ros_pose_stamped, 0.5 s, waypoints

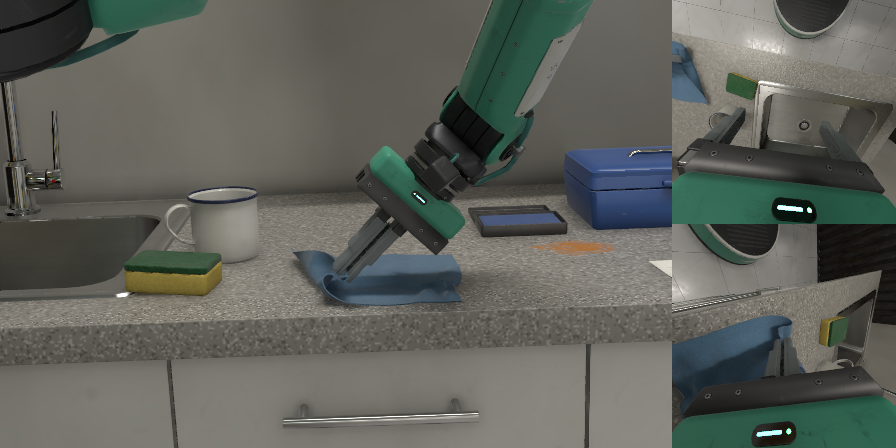R 545 -434 942, 0 70 -71, -4 71 70, 2. L 569 -101 1182, 0 0 -100, 0 100 0, 110. Camera -448 -442 1221, 97 2 -23, 1 -100 -4
right_pose: {position: {x: 0.5454, y: -0.4345, z: 0.9419}, orientation: {x: -0.017, y: 0.926, z: 0.378, w: 0.008}}
right_gripper: {position: 0.0024}
left_pose: {position: {x: 0.5693, y: -0.1013, z: 1.1818}, orientation: {x: 0.001, y: -1.000, z: -0.001, w: 0.001}}
left_gripper: {position: 0.1100}

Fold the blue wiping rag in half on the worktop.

right_pose: {position: {x: 0.5509, y: -0.4454, z: 0.9406}, orientation: {x: -0.017, y: 0.929, z: 0.370, w: 0.005}}
right_gripper: {position: 0.0021}
left_pose: {position: {x: 0.5694, y: -0.1015, z: 1.1812}, orientation: {x: 0.001, y: -1.000, z: -0.001, w: 0.001}}
